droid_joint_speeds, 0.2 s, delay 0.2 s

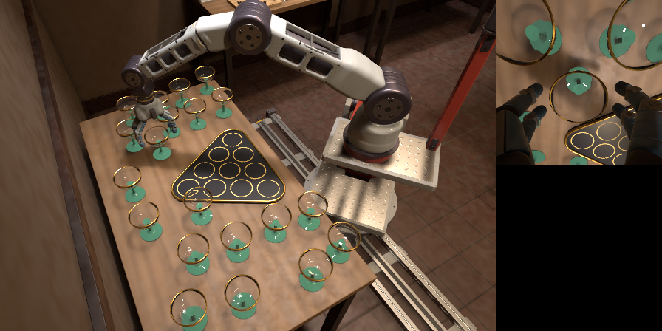R joints 74 59 61 0 60 139, 493 -700 103, 0 0 -100, -84 55 0, 104, tips 18 -60 147, 18 60 147, -18 60 147, -18 -60 146. Torso joints 380. Base. Camera 1179 -32 927, -61 -28 -75, -39 92 -2

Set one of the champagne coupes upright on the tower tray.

[0.00, 0.00, 0.00, 0.00, 0.00, 0.00, 0.25, 0.000, 0.033, 0.001, 0.000, -0.025, 0.000, 0.000, -0.025, 0.000, 0.000, 0.032, -0.002, 0.000, 0.000, 0.000, 0.00]
